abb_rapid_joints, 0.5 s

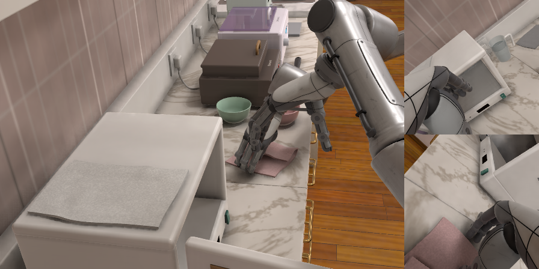R joints 46 39 -57 113 42 -62 0, 629 -52 19, 29 -11 -95, 34 94 0, 46, tips 13 19 134, 25 81 135, 7 82 136, -11 83 132. L joints 56 71 -22 124 -109 98 -125, 514 254 273, 0 0 -100, -100 0 0, 104, tips 9 10 133, 25 -112 135, 6 -113 135, -11 -113 131. Torso joints 749. Camera 468 1031 740, 23 -84 -50, -97 -22 -7
T_ROB_R: MoveAbsJ [45.9,39.1,-56.6,112.9,42.1,-61.5,-0.3], vmax, fine, tool0;
T_ROB_R: g_MoveTo 46.4;
T_ROB_R: Set_thumb [13.4,19.0,134.3];
T_ROB_R: Set_index [24.6,81.2,135.3];
T_ROB_R: Set_middle [6.8,82.0,135.5];
T_ROB_R: Set_ring [-11.3,83.3,131.5];
T_ROB_L: MoveAbsJ [55.8,71.4,-22.1,124.4,-109.3,98.3,-124.9], vmax, fine, tool0;
T_ROB_L: g_MoveTo 103.7;
T_ROB_L: Set_thumb [8.8,9.9,133.1];
T_ROB_L: Set_index [24.9,-112.5,134.8];
T_ROB_L: Set_middle [6.5,-112.6,135.3];
T_ROB_L: Set_ring [-11.4,-113.2,131.3];
Set_torso [748.8];

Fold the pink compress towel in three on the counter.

T_ROB_R: MoveAbsJ [45.8,38.9,-56.8,112.3,42.0,-61.4,-0.4], vmax, fine, tool0;
T_ROB_R: g_MoveTo 30.7;
T_ROB_R: Set_thumb [15.4,28.4,134.3];
T_ROB_R: Set_index [24.5,73.0,135.1];
T_ROB_R: Set_middle [6.8,72.6,135.5];
T_ROB_R: Set_ring [-11.3,74.0,131.5];
T_ROB_L: MoveAbsJ [55.9,71.3,-22.3,124.2,-109.4,98.3,-125.0], vmax, fine, tool0;
